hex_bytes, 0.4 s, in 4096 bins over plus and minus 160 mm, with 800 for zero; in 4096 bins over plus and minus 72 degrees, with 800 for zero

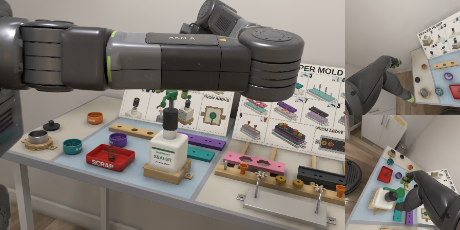R 12 274 880, 0 100 0, -82 0 57, 60, tips 15 9 125, 23 84 125, 6 84 125, -10 40 66, -21 39 60. L -312 45 1027, 0 100 0, -2 0 -100, 96, tips 15 12 123, 21 -106 124, 4 -106 125, -13 -107 122, -28 -104 102. Camera 516, 2 36 93, 100 -5 0

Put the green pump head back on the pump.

8087E85A88008008003E57FF7BF8007FA8497F77FE83E7FF800800800800800800800800800800800800000800800800800800800800800800800800800800800800
